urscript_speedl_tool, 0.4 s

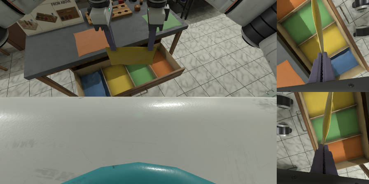R 58 320 382, 0 100 0, 0 0 100, 2. L -123 320 381, 0 100 0, 0 0 -100, 2. Base. Head 0 66. Camera 1262, 0 91 41, 100 0 0

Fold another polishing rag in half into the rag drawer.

speedl(in_tool([0.002, 0.002, -0.001, 0.00, 0.00, -0.02]), a=5) # right
rq_move(252) # right
speedl(in_tool([-0.002, 0.000, 0.000, 0.00, 0.00, 0.00]), a=5) # left
rq_move(252) # left
set_base([0.165, 0.020, 0.576])
set_head([0.00, 0.00])
